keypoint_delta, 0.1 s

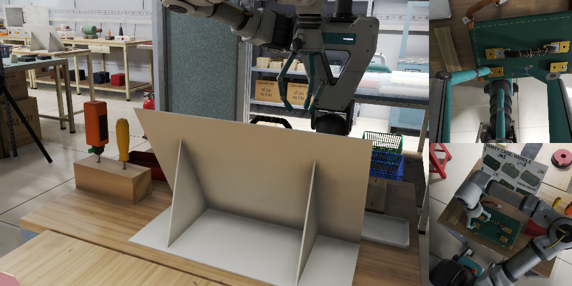R 239 246 1026, 1 100 0, -49 1 87, 50, tips 0 -32 199, 27 16 199, -27 16 199. Camera 1222, 0 32 95, 100 -1 0

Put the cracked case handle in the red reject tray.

R481498500483500498514500502t500500500i500500500m500500500
